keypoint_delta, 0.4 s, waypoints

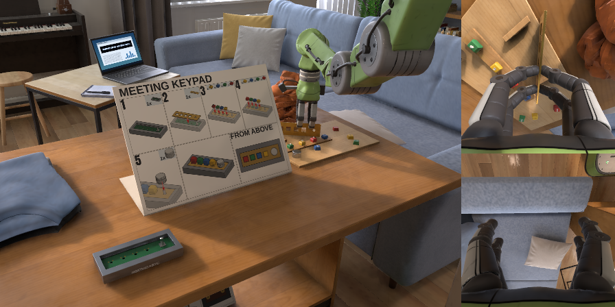R 938 367 1472, 0 100 0, -85 0 -53, 126, tips 18 -74 147, 18 74 147, -18 74 147, -18 -74 147. L 238 530 1232, 0 100 0, 8 0 100, 0, tips 18 9 142, 18 -5 141, -18 -7 141, -18 7 141. Base. Camera 574, 0 46 89, 100 -1 0

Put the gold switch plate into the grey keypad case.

R500500500500500500500500500 L500500500502499521498499479t500507505i500489506m500491506r500509506 B500500500
